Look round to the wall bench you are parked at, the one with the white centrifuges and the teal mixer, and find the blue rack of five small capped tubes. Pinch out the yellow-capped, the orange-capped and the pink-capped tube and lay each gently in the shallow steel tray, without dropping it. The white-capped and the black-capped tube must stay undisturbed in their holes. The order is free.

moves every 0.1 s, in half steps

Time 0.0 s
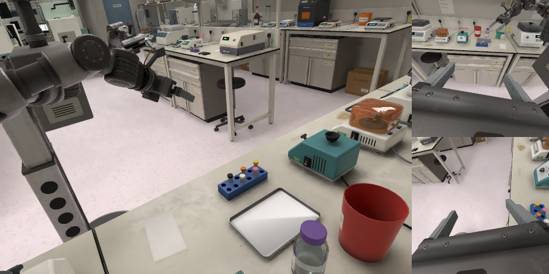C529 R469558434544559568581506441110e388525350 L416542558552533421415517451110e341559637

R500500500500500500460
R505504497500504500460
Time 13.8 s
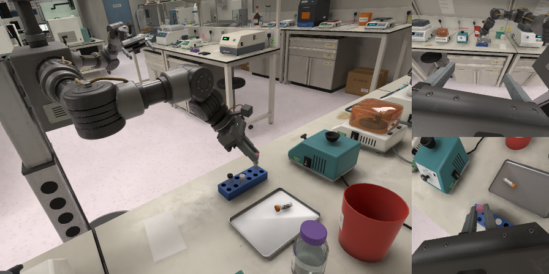C529 R524599400559581491469512406016e436538368 L417542558552533421415517451110e341559637

R498496446568576503500
R499498442576584504500
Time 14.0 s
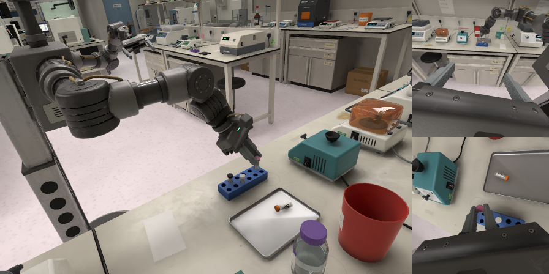C529 R524598394556583495446532422016e433536366 L417542558552533421415517451110e341559638

R502502442577586505500
R503506440577586505500
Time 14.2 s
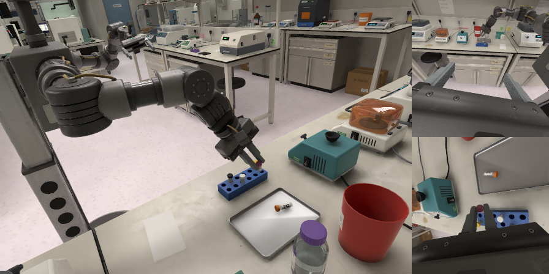C529 R524599388554584502426548453016e431535365 L416542558552533421415517451110e341559637

R502510442576584504500
R502514442576586504500
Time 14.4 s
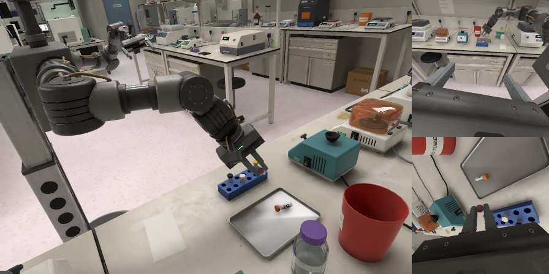C529 R525599384554584506418554481016e428533363 L417542558552533421415517451110e341559638

R501520443576588504500e475498484
R501526446576586504500e478506486
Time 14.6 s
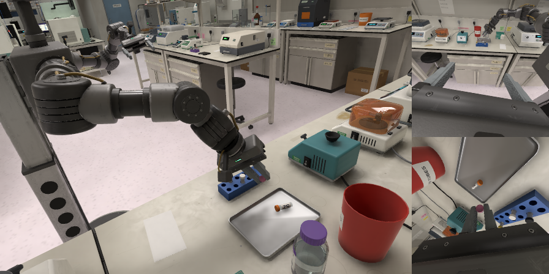C529 R525602377556582513419550530016e426532362 L416542558552533421415517451110e341559637

R503532450576584504500
R502540454576582504500
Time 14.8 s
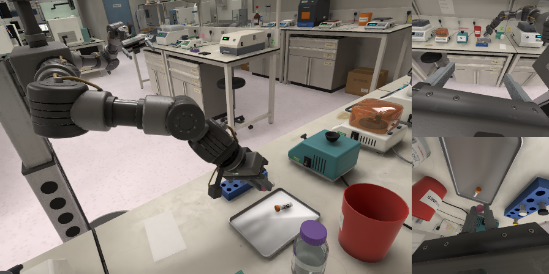C529 R525605372559579517432537564016e424533360 L416542558552533421415517451110e341559637

R501548459570580504500
R500554466560568503500
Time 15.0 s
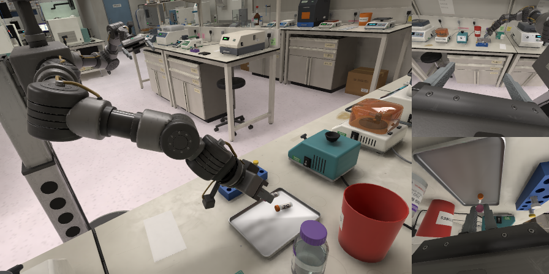C529 R526610367563575520454516587016e422535360 L416542558552533421415517451110e341559637

R499556476538544501500
R500550484
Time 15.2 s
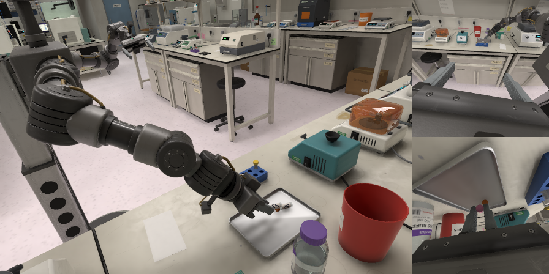C529 R526615364566572520470501595016e423536360 L416542558552533421415517451110e341559637

R500534494503504500500
R498518499
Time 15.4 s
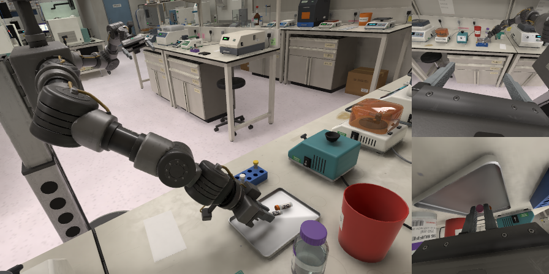C529 R526620364566572520472500596016e425538361 L417542558552533421415517451110e341559637

hold
hold
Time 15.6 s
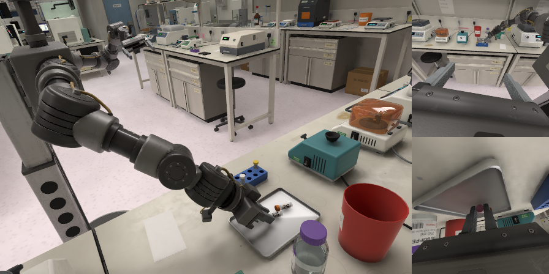C529 R526620364567572520472500596016e425538361 L417542558552533421415517451110e341559637

hold
hold
R500500500500500500515
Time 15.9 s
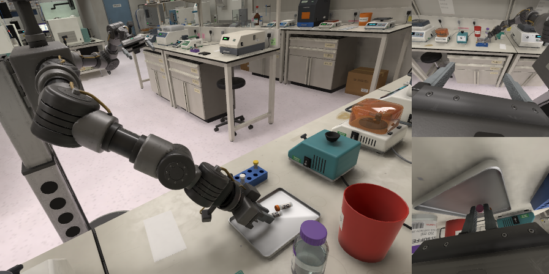C529 R525620364566572520472500596016e425538361 L416542558552533421415517451110e341559637

R500500500500500500511
hold
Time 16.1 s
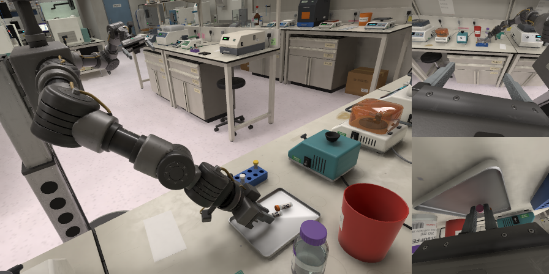C529 R525620364567572520472500596023e425538361 L416542558552533421415517451110e341559637

hold
hold
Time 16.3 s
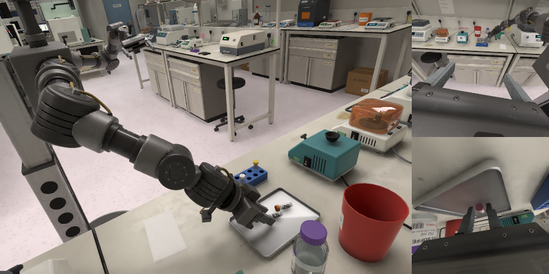C529 R525620363566572520472500596027e425538361 L416542558552533421415517451110e341559637

R500494500
R500482503498498499500
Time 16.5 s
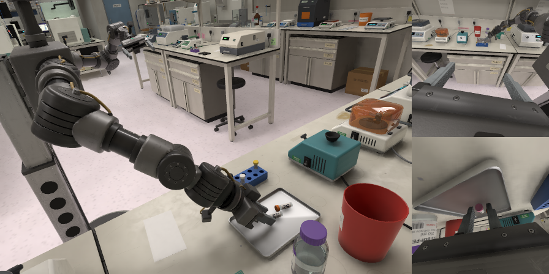C529 R526620364566572520472500596027e425538361 L417542558552533421415517451110e341559637

R498458514491490498500
R498440527480478499500
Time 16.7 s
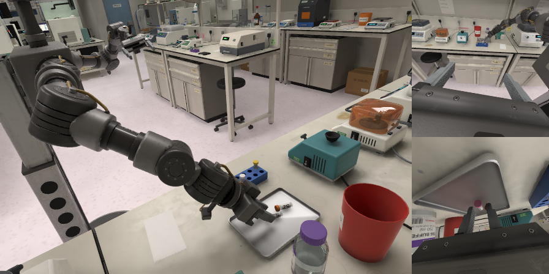C529 R526617364567572520469502595027e423537360 L417542558552533421415517451110e341559637

R498436540460454498500
R498444548440432497500
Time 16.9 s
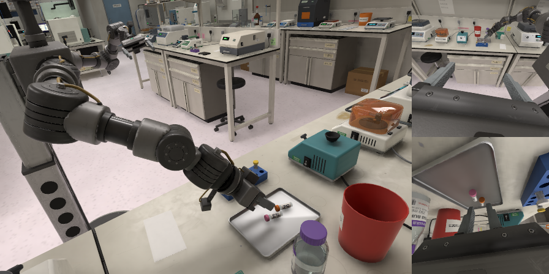C529 R525610368564574520457514589027e422534359 L416542558552533421415517451110e341559637

R498458556430420496500
R497468560427418493500
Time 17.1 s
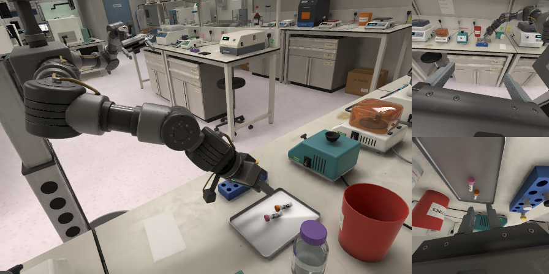C529 R525605374560577519435535568027e423532360 L416542558552533421415517451110e341559637

R497476563429418495500
R494480566427418493500
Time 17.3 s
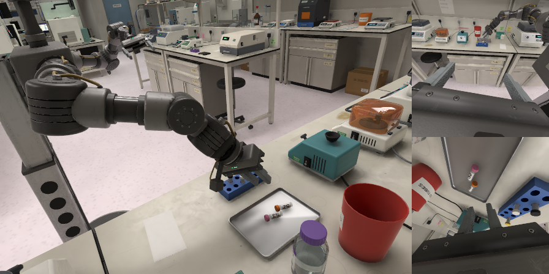C529 R525603378558580516424546545027e424532361 L417542558552533421415517451110e341559637

R496484567427418493500
R496490567429418495500
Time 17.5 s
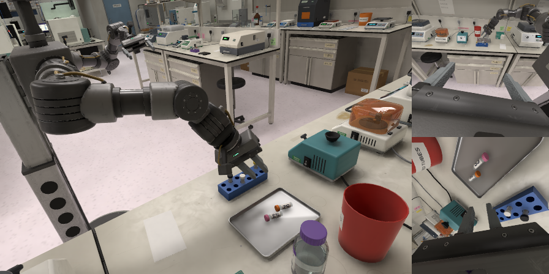C529 R524601386556582511417556500027e427532362 L416542558552533421415517451110e341559637

R496496567427418496500
R497502566429418495500
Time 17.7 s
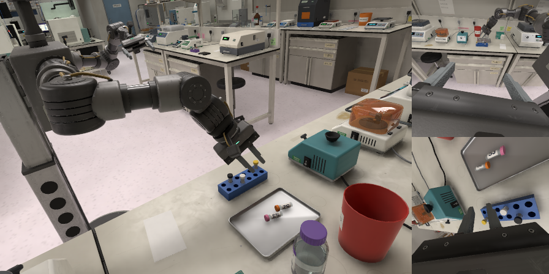C529 R523600393555583506424553463027e430534364 L416542558552533421415517451110e341559637

R497504566427418493500
R497508563429420495500
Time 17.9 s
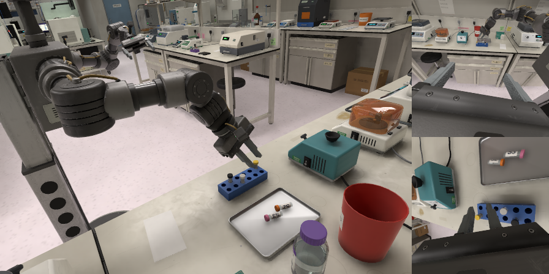C529 R523601399556583501440541431027e433536366 L417542558552533421415517451110e341559637

R497512563431422494500
R498512556439428495500
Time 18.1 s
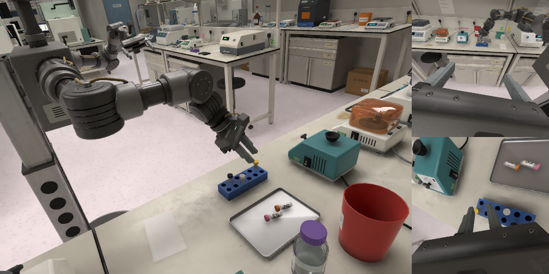C529 R523601404557582497457527414027e436539369 L416542558552533421415517451110e341559637

R499510541454446495500
R499506523473470498500
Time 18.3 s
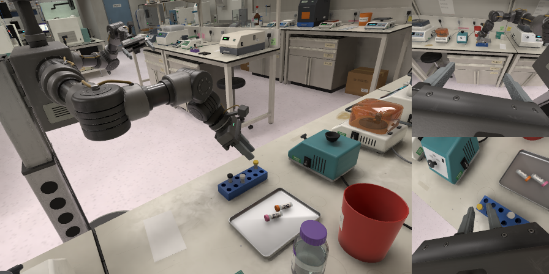C529 R523603411560580494484505401027e439541371 L417542558552533421415517451110e341559637

R498504509488488498500
hold
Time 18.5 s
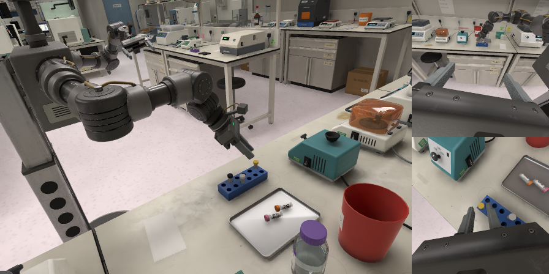C529 R523603412561579493489500401027e439542371 L417542558552533421415517451110e341559637

hold
hold
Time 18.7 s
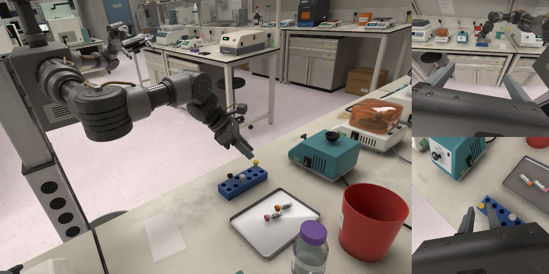C529 R522603412561579493489500401027e439542371 L416542558552533421415517451110e341559637

R503508500
R506516500
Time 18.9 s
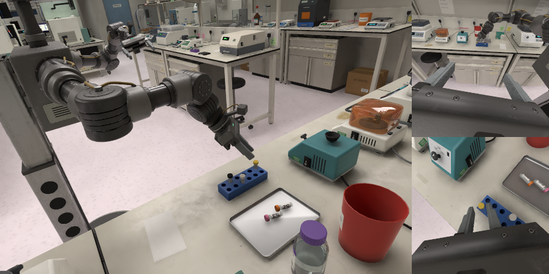C529 R523605412561579493489500401027e439542371 L416542558552533421415517451110e341559637

R507526501
R510530501
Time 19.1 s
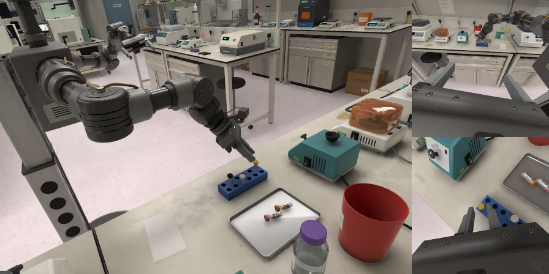C529 R524607412561579493489500401027e439542371 L416542558552533421415517451110e341559637

R510532501
R508528499
